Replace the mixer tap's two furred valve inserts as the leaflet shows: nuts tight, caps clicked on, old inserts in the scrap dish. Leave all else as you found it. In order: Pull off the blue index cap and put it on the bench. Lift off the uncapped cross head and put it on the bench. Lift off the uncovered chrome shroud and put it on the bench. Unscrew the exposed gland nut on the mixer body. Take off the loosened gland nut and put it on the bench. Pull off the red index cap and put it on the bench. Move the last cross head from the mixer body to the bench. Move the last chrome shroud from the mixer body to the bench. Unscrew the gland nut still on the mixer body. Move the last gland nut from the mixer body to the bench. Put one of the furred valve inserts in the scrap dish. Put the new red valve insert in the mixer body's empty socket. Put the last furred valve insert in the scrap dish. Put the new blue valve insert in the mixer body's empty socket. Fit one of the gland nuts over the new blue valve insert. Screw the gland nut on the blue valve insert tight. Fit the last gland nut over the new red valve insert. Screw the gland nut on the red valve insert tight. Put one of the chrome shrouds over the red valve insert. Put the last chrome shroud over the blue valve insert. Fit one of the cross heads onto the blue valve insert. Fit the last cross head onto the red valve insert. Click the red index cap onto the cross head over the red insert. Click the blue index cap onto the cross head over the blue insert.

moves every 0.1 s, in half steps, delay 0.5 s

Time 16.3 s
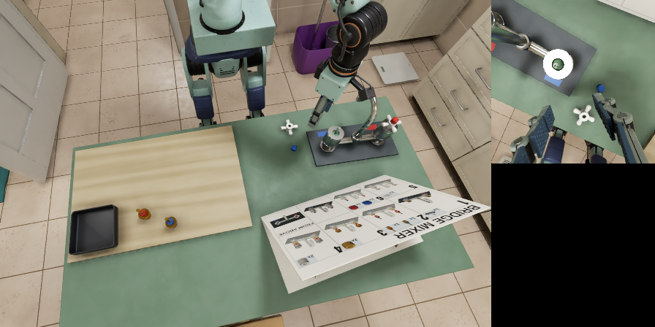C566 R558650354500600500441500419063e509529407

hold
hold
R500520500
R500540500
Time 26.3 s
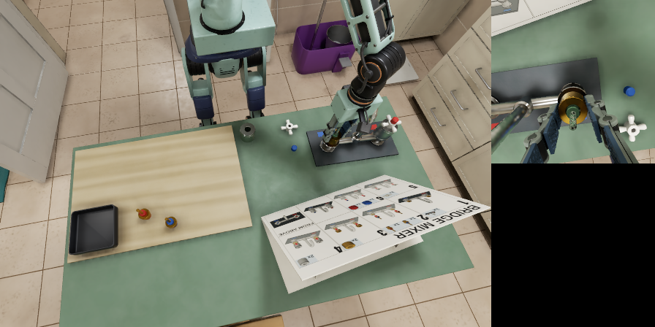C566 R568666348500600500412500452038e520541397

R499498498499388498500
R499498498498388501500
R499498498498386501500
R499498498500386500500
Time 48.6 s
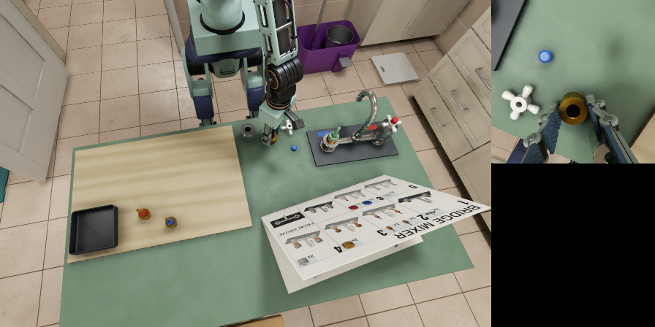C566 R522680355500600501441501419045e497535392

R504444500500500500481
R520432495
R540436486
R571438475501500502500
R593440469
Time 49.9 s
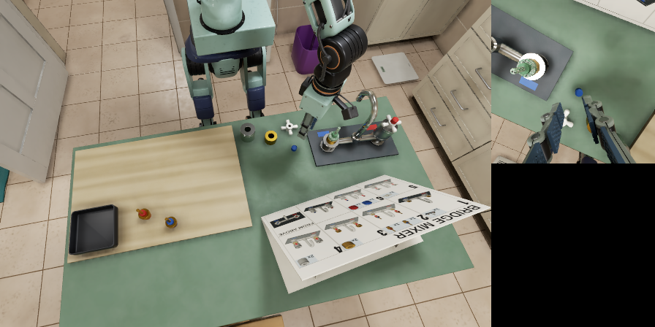C566 R551652345500600500441500419032e505533398

R618496496
R617496529
R597496566
R572496588
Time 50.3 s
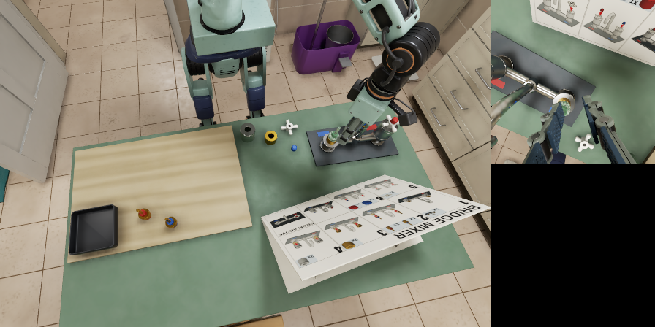C566 R576648336499600501441500419032e519546390

R546494582
R527496565
R512498532
hold
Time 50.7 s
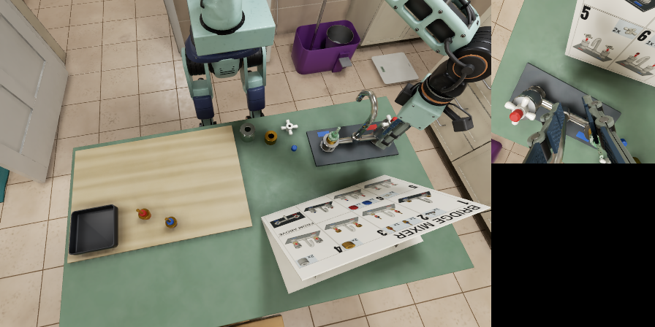C566 R601647339499600501441500419032e534557390

hold
hold
R498516501
R499532503
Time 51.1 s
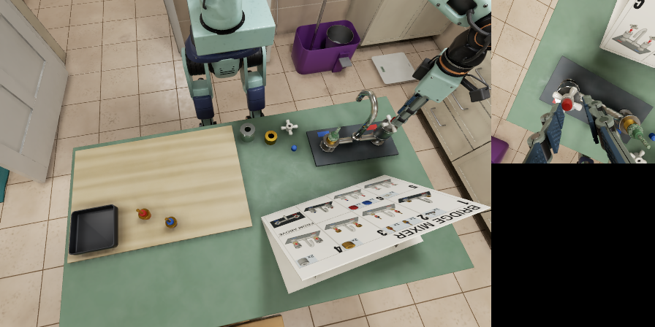C566 R610646355500600500441499419032e536554397

R500534500
R500526500
R500514500
hold
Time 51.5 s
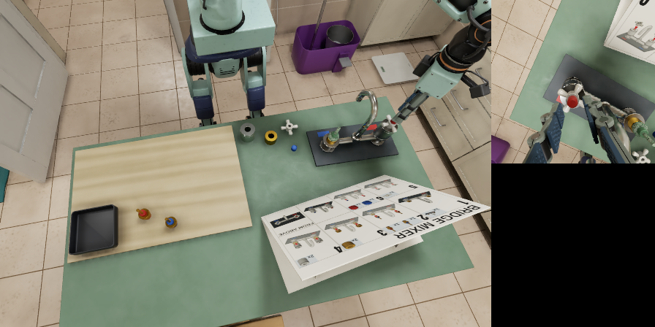C566 R610646355500600500441500419032e536554397

hold
R500498500500500500477
hold
R500500500
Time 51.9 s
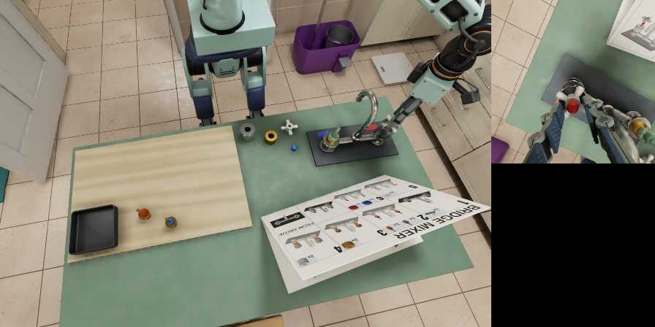C566 R610653355500600500441500419032e537556396

hold
hold
hold
hold
hold
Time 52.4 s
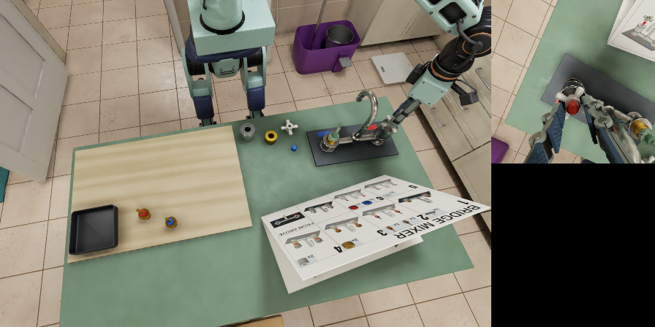C566 R610653355500600500441500419019e537555396

R499476498
R498456497
R493458483
R486484464
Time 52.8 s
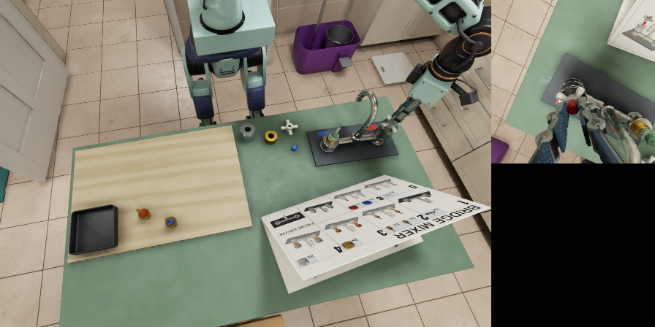C566 R610653355500600500441500419017e537555396

R473512435
R456530417
R434538418
R412538433
R398536453
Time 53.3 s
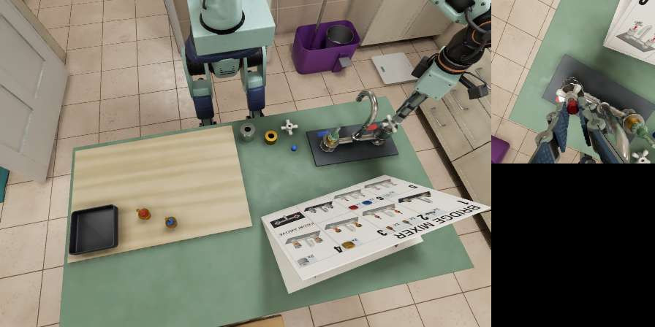C566 R609646353500600500441500419017e536554395

R392538466
R391538471
R388540471
R388542471
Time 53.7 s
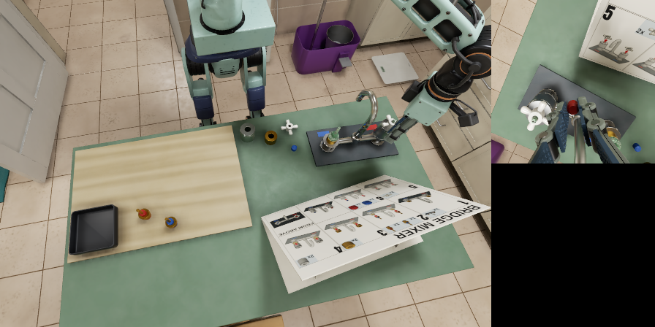C566 R598652336500600501441500419017e530557387

R393542472
R404542475
R420544477
R451554487
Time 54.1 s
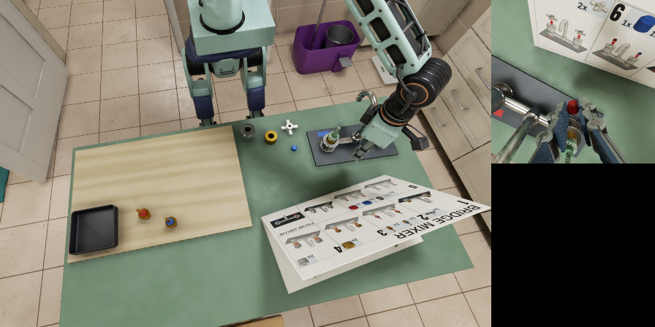C566 R574661328500600500442500419017e517550383

R478562494
R495552499
R500530500498500501514
R501512502498500501512
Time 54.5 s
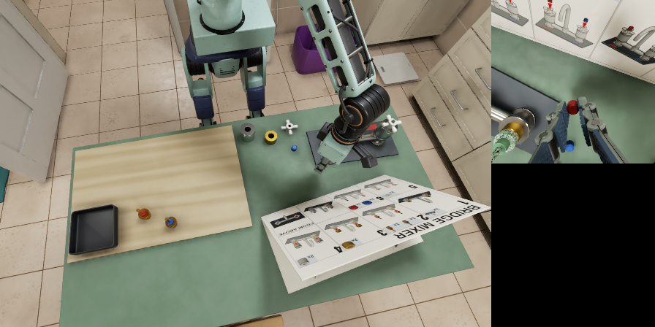C566 R552670322500600500441500419017e508550379

R501504502500500500500
hold
hold
hold
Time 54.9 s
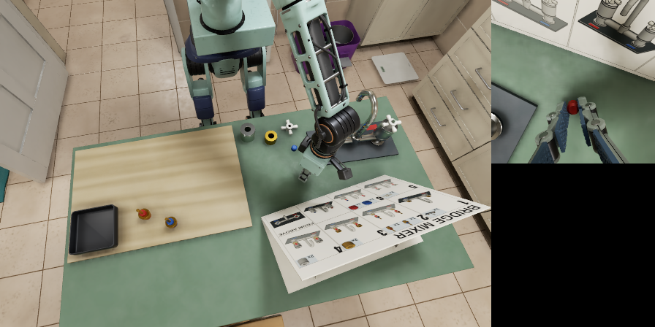C566 R547682321500600500441500419017e509555375

R500472500
R503444501500500500526
R519434505
R542442512
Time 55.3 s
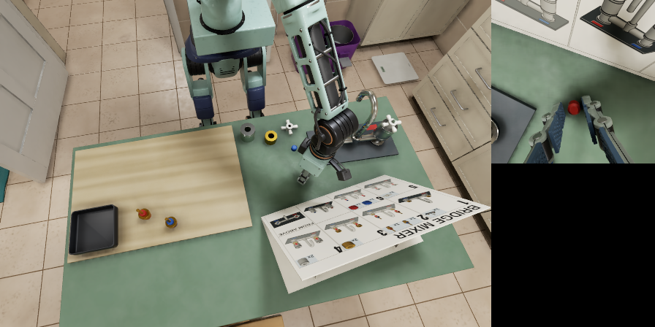C566 R547683321500600500441500419029e509555375

R577450520500498500500
R601454527
R612458529
R612460529
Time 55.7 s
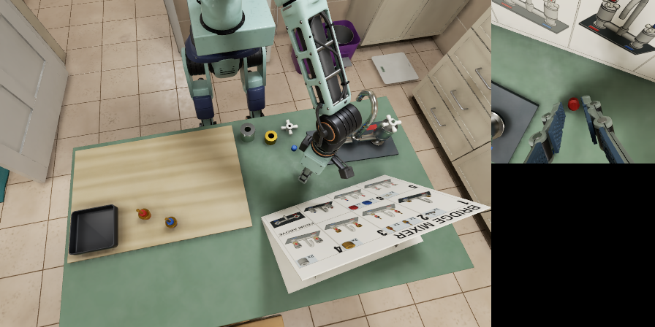C566 R548675321500600500441500419032e508550379

R615462530
R613462531500498500500
R613462538
R604464548
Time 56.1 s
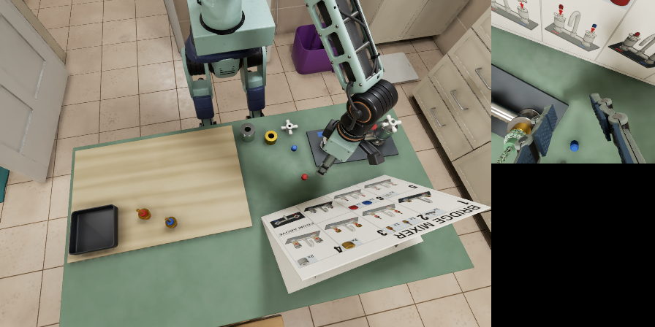C566 R566664326500600500442500418055e516550383

R588468571
R566478589499498498500
R544486583
R526496564
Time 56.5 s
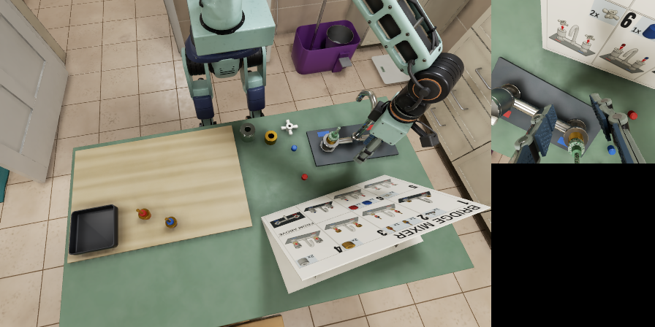C566 R591655333499600500443500418055e529556387

R511500531502500499500
hold
R500500500
hold
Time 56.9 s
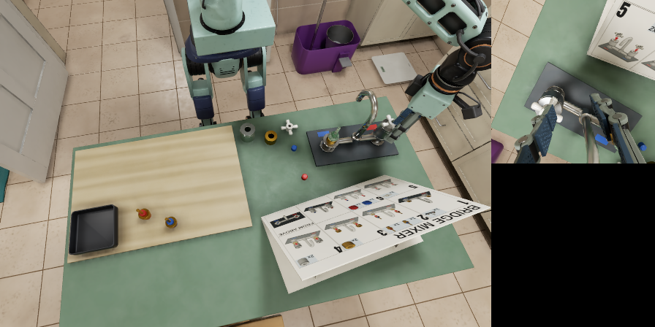C566 R608649349500600500443499418055e536555395

R500504500
R500524500
R500542500500502500500
R501544497
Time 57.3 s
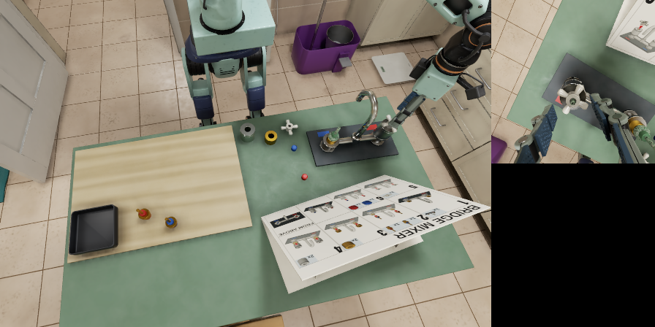C566 R610649355500600500443500418055e537554397

R499532498
R500518500
hold
hold
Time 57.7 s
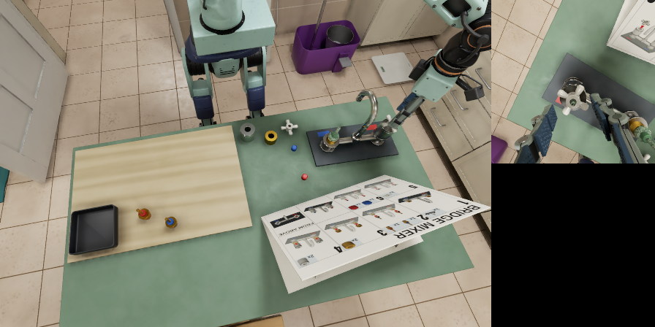C566 R610652355500600500443500418055e537555396

R500498500500500500475
hold
R500500500
hold
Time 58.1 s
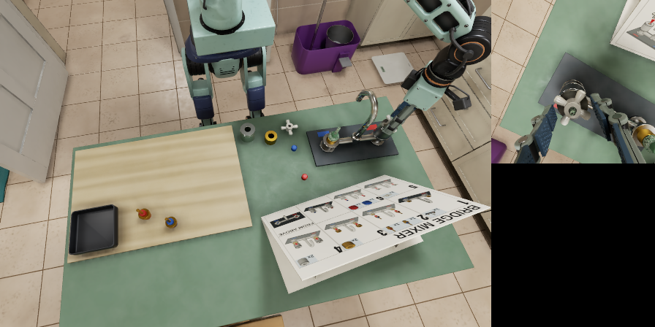C566 R610658355500600500443500418055e538557396

hold
hold
hold
hold
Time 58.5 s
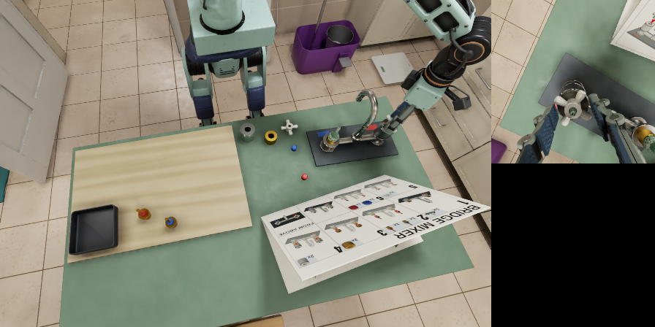C566 R610658355500600500443500418041e538557396

R500476500
R499450498
R497438495
R495444487
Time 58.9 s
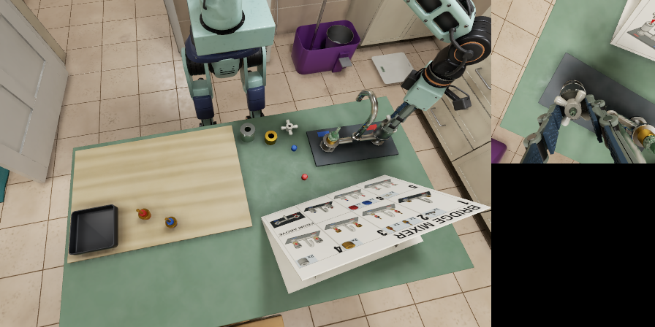C566 R610658355500600500443500418039e538557396

R487472461
R475504438
R456526421500502500500
R438532418
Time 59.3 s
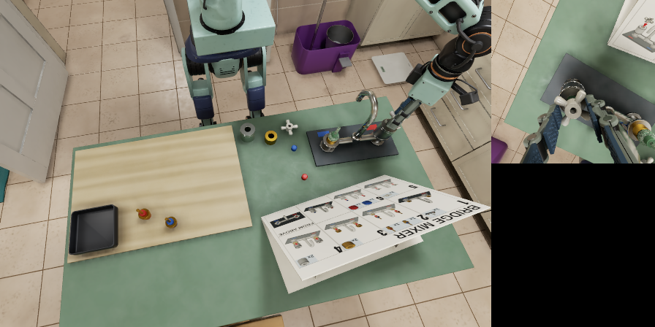C566 R610649355500600500443500418039e537554397

R416532436
R400532459
R391530480
R388532491
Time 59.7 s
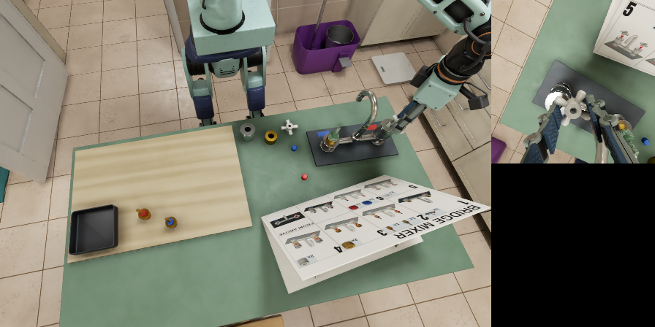C566 R604648343500600500442500418039e534557391

R388532494
R388532494
R389532496
R389534496
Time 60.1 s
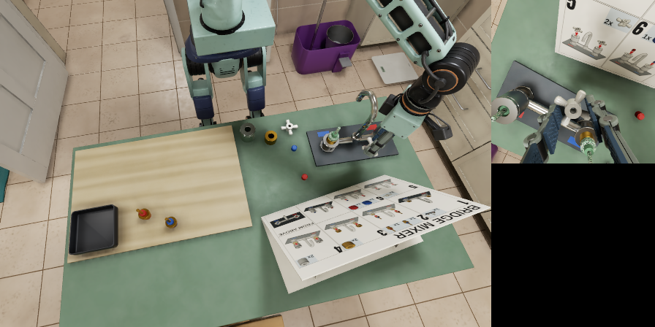C566 R584655333501600500442500419039e523551387

R388532494
R390532495
R402532495501502502500
R421536495
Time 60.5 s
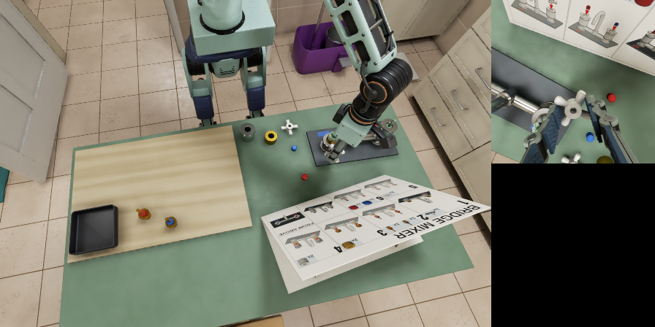C566 R559663331501600500442500419039e511544387

R452548498
R481558499
R496548500
R500530500498500501514
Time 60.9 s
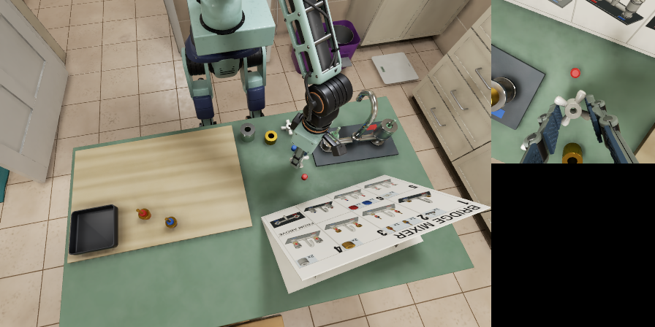C566 R536670330501600500442500419039e500541385

R500512500500500500513
hold
hold
hold
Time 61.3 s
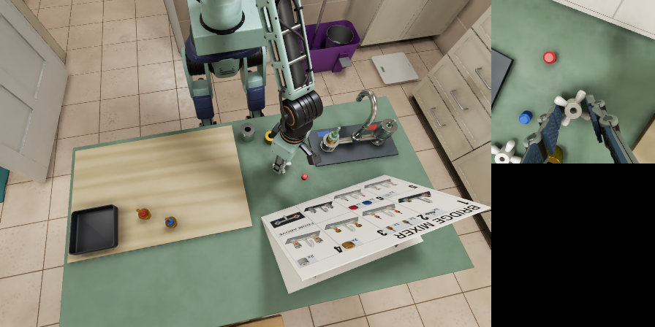C566 R529681329500600500441500419039e499545380

hold
R500474500
R504448500500500500511
R517434502
